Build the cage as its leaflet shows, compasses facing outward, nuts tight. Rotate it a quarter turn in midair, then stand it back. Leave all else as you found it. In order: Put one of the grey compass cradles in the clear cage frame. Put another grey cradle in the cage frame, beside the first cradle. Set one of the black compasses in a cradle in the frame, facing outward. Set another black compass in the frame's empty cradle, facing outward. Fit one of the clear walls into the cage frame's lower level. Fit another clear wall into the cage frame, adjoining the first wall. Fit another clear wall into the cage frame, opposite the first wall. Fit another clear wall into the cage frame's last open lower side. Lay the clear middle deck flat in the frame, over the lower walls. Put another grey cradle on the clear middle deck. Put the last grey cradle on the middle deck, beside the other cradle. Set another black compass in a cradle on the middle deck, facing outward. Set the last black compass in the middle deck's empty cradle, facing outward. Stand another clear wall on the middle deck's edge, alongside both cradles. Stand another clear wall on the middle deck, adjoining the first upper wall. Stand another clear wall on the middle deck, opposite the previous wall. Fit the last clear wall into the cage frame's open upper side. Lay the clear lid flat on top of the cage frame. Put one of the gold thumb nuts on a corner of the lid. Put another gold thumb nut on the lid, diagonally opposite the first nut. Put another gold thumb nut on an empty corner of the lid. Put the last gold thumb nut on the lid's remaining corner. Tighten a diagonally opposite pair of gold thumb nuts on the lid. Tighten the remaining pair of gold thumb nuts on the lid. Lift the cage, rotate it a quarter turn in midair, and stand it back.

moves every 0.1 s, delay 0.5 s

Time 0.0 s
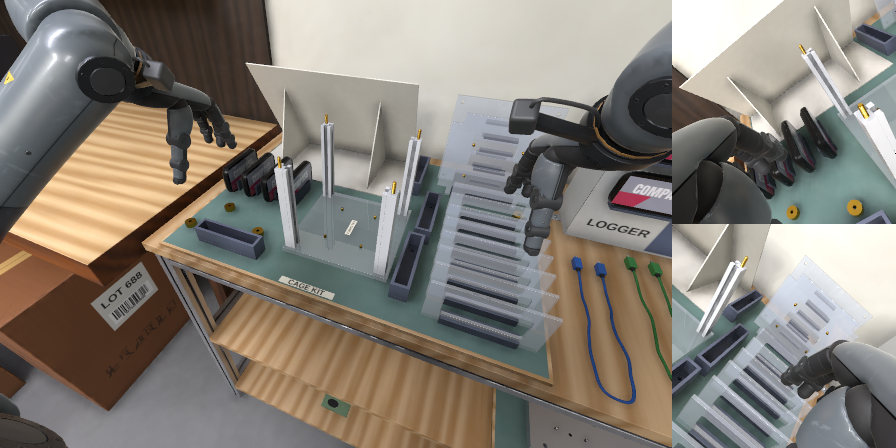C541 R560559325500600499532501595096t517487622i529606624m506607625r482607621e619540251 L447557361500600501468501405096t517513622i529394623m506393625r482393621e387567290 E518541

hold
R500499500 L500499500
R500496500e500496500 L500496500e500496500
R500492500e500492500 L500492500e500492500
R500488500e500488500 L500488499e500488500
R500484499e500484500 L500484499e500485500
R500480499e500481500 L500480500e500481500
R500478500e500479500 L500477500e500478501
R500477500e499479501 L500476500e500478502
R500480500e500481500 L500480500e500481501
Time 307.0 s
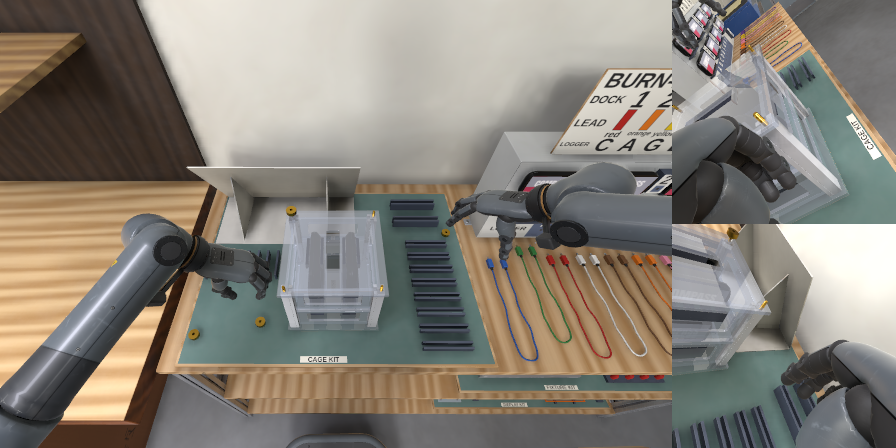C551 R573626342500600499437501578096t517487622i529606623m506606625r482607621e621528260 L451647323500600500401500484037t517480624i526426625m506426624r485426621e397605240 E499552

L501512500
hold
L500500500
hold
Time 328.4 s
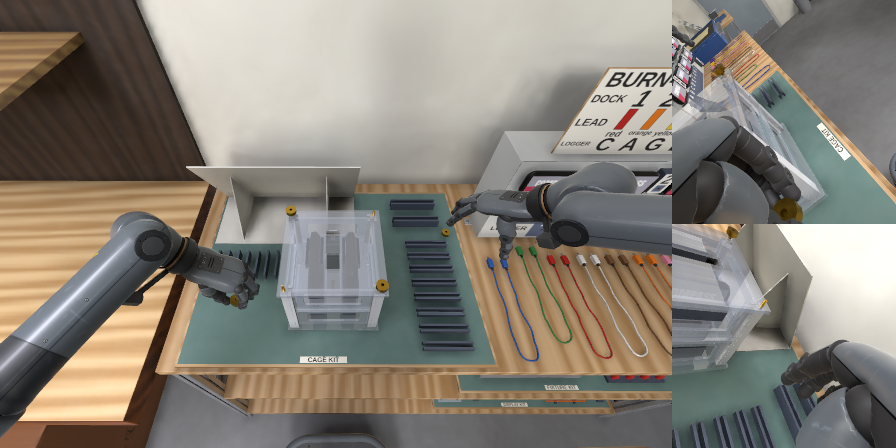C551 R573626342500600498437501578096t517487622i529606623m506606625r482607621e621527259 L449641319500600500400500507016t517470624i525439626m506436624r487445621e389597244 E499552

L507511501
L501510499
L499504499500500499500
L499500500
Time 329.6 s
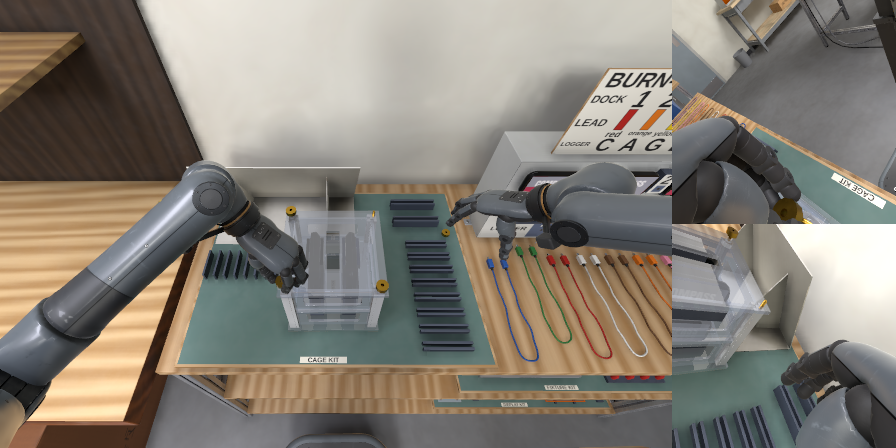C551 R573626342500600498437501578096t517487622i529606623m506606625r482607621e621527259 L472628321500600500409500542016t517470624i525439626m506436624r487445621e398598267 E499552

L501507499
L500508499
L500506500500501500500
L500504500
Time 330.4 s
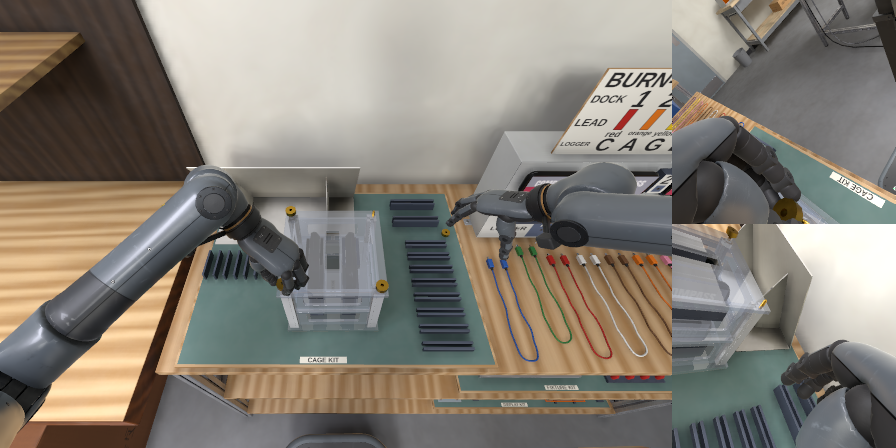C551 R573626342500600498437501578096t517487622i529606623m506606625r482607621e621527259 L472631321500600500409500542016t517470624i525439626m506436624r487445621e398598266 E499552

hold
hold
L500496500
L500490500
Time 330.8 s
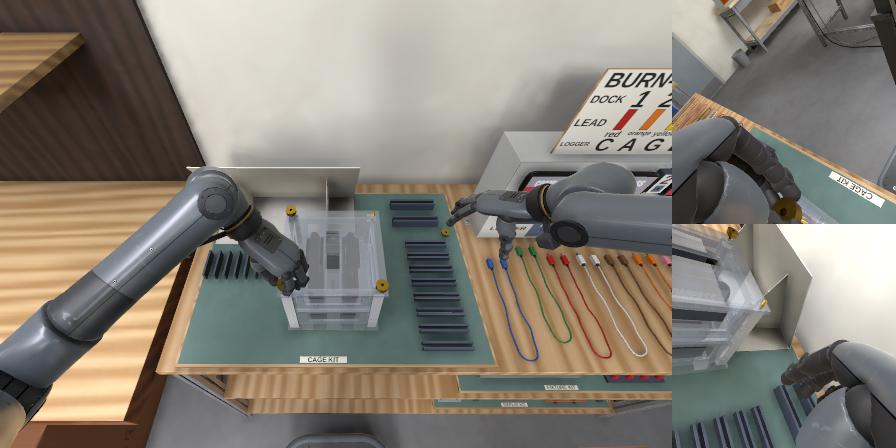C551 R573626342500600498437501578096t517487622i529606623m506606625r482607621e621528259 L472631321500600501409500542016t517470624i525439626m506437624r487445621e398598267 E499552

L500491500
hold
hold
hold
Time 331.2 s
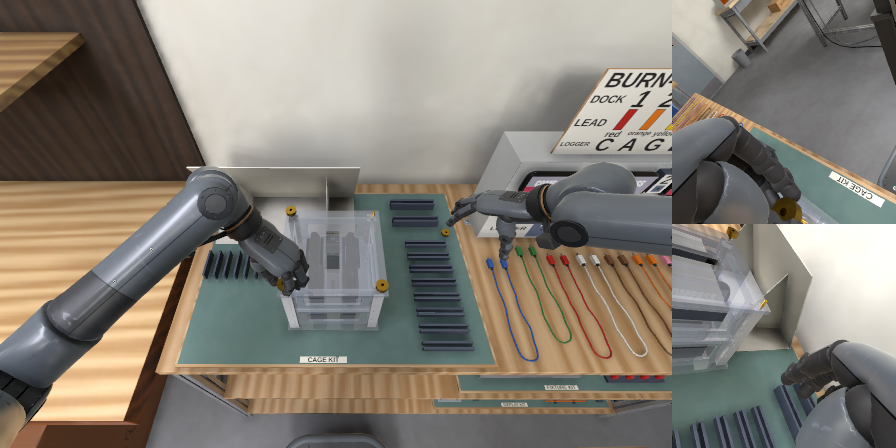C551 R573626342500600498437501578096t517487622i529606623m506606625r482607621e621528259 L472631321500600501409500542016t517470624i525439626m506437624r487445621e398598267 E499552

hold
hold
hold
Lt501487496m500504499
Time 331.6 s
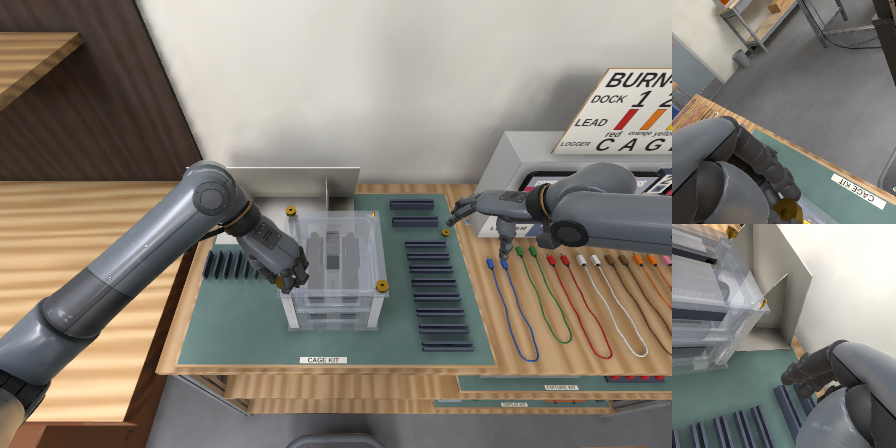C551 R573626342500600498437501577096t517487622i529606623m506606625r482607621e621527259 L472628321500600500409500542016t517470624i525439626m506436624r487445621e398598267 E499552

hold
hold
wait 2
L499503500
L499506501500499501500
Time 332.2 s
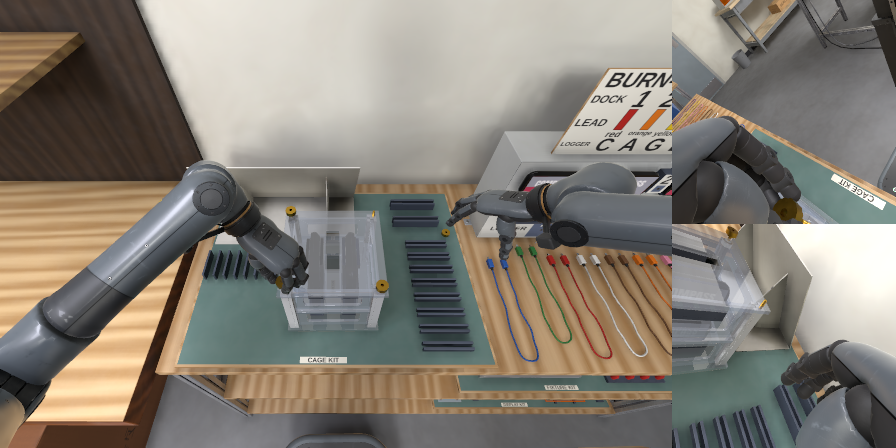C551 R573626342500600498437501578096t517487622i529606623m506606625r482607621e621527259 L472628321500600500409500542016t517470624i525439626m506436624r487445621e398598267 E499552

L499507501
L500506500500500500500
L500504500
L500502501
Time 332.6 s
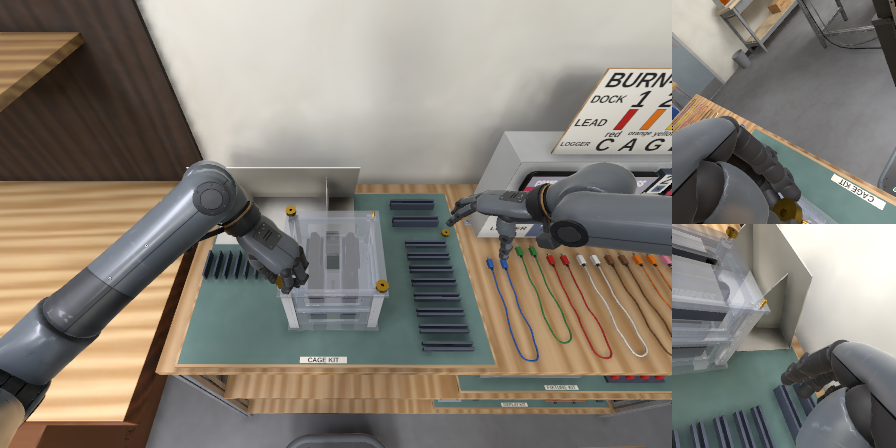C551 R573626342500600498437501578096t517487622i529606623m506606625r482607621e621527259 L472628321500600500409500543016t516470624i525439626m506436625r487445621e398598267 E499552

hold
L499501500
L498501499
L499502498
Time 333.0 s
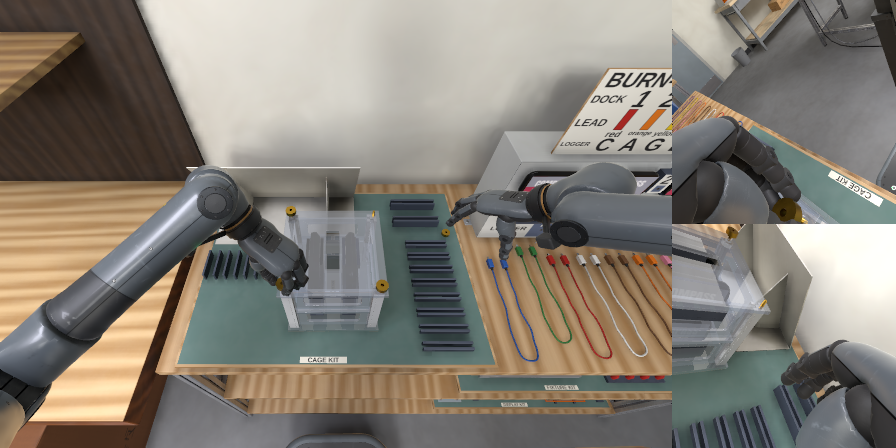C551 R573626342500600498437501578096t517487622i529606623m506606625r482607621e621528259 L472631321500600500409500542016t516470623i525439626m506436624r487445621e398598266 E499552

hold
L501501498
L501501499
L502501501
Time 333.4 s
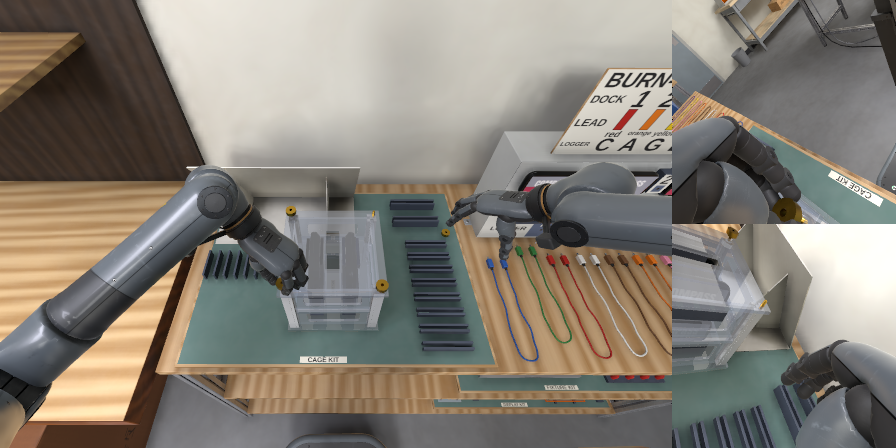C551 R573626342500600498437501578096t517487622i529606623m506606625r482607621e621528259 L472631321500600500409500542016t516470623i525439626m506436624r487445621e398598267 E499552

L501500502
hold
L500500502
L499500502
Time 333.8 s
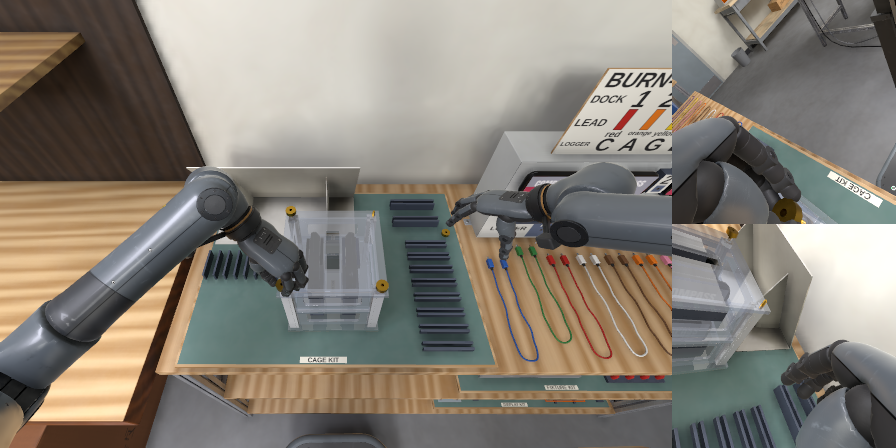C551 R573626342500600498437501578096t517487622i529606623m506606625r482607621e621527259 L472631320500600500409500542016t516470623i525440626m506436624r487445621e398598266 E499552

L499501501
L499502500
L500502500
hold
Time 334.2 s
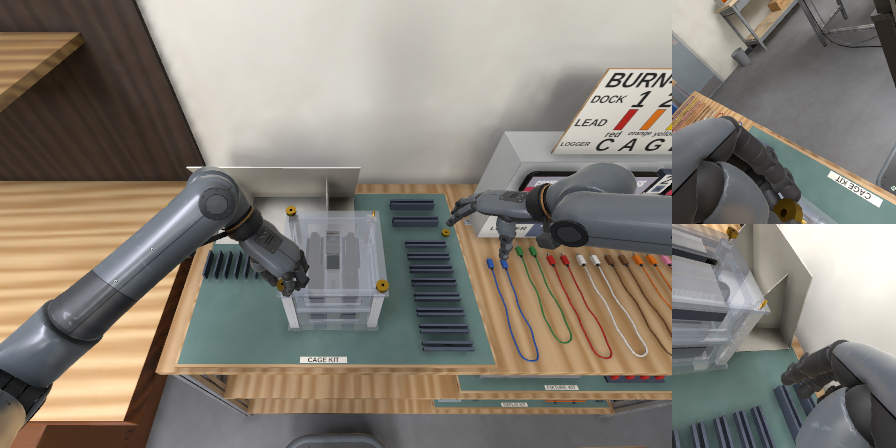C551 R573626342500600498437501578096t517487622i529606623m506606625r482607621e621527259 L472631321500600500409500542016t516470623i525439626m506436625r487445621e398598267 E499552

L500500500
hold
hold
hold
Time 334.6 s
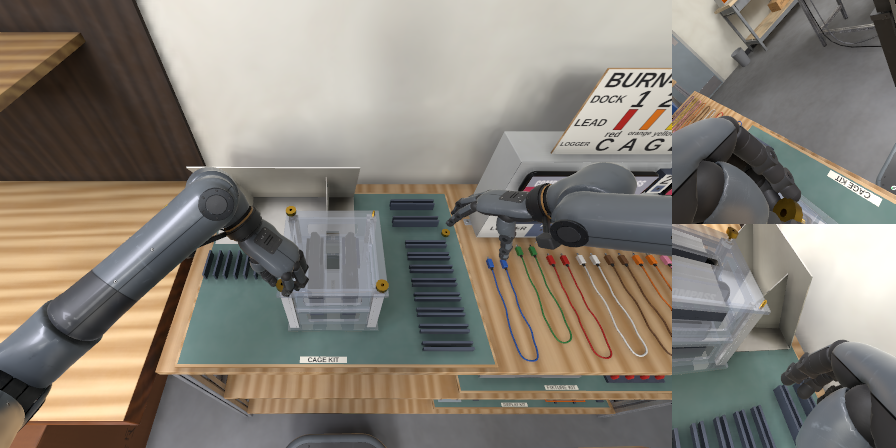C551 R573626342500600498437501578096t517487622i529606623m506606625r482607621e621527259 L472632321500600500409500542016t516470623i525439626m506436625r487445621e398598266 E499552

hold
hold
hold
L500502500
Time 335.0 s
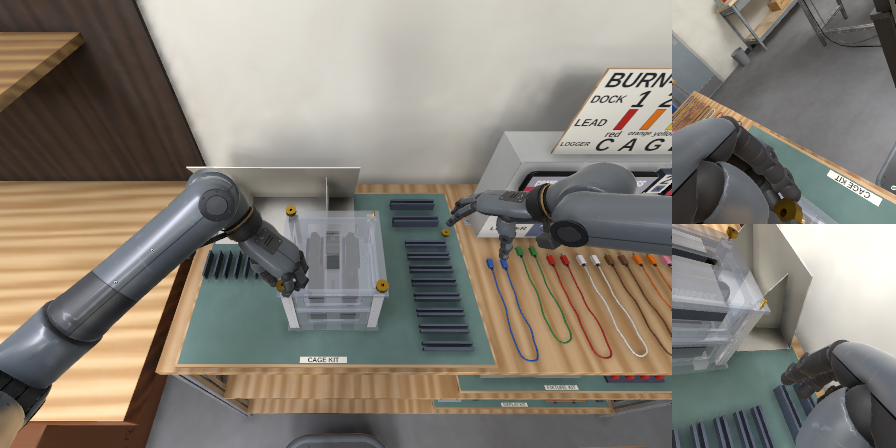C551 R573626342500600498437501578096t517487622i529606623m506606625r482607621e621527259 L472632321500600500409500542016t516470623i525440626m506436625r487445621e398598266 E499552

L500504500500502500500
L500503500500510500500
L500501501500518500500
L500501501500522500500
L500501501500521500500t502490498i499508498m500503499
L500501501500513500500t500497499i500503499m500501499
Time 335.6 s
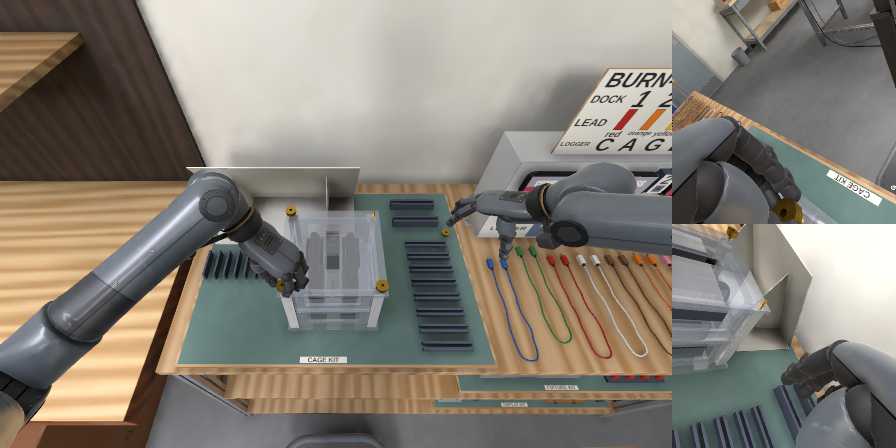C551 R573626342500600498437501578096t517487622i529606623m506606625r482607621e621527259 L472632321500600500409500542016t516470623i525440626m506436625r487445621e398598266 E499552

L500500500500505500500t499500500i500499500m500499500r500499500
Lt499501500m500498500r500498500
Lt499501500i500498500m500498500r500497500
Lt500502500i500498500m500497500r500497500
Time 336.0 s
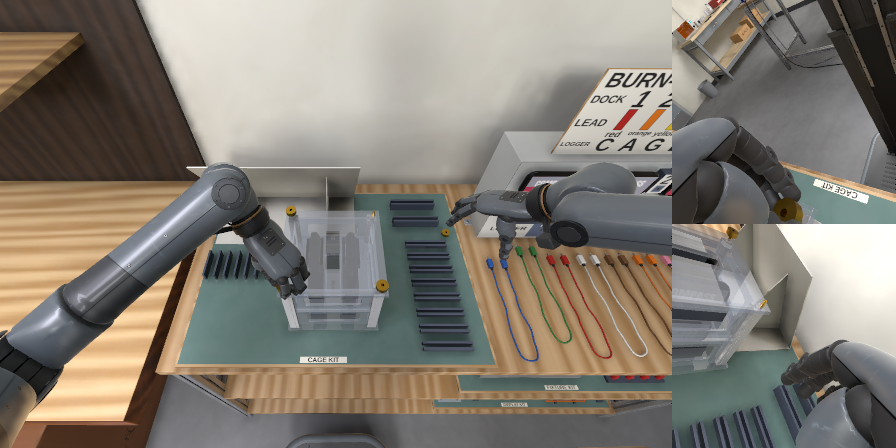C551 R573626342500600498437501578096t517487622i529606623m506606625r482607621e621528259 L472633321500600500424500565016t517470624i525440626m506437624r487445621e400597272 E499552

Lt500506499i501493499m500494500r499493500
Lt500506500i501490499m500494500r499491500
Lt500503500i501493499m500497500r499490500
Li500497500r499492500
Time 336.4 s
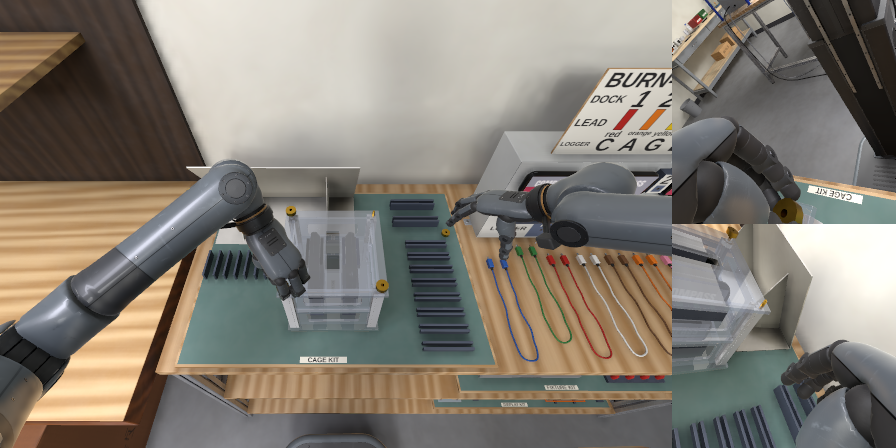C551 R573626342500600498437501578096t517487622i529606623m506606625r482607621e621528259 L472633321500600500429500571019t517472624i525438626m506435624r487443621e401596274 E499552

hold
Li500501500
hold
hold
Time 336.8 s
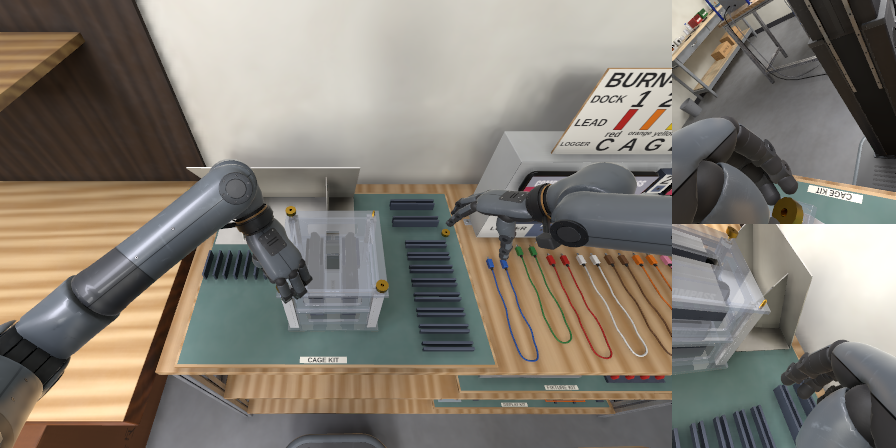C551 R573626342500600498437501578096t517487622i529606623m506606625r482607621e621527259 L472633321500600500429500571032t517478623i526429625m506429624r486435621e401596274 E499552

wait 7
R501505505500505500500t500501501i500499501m500499500r500498500 L500490500e496493505
R502510510500510500500t500504502i500496502m500496500r500495500 L499479501500499500500e491485508
R503516515500514500500 L492473504500495500500e488484505
R503520518501517500500t500506501i499494501m500499500 L485474508500491500500
R503522520501520500500i500496500m500496500r500496500 L479485511499488500500
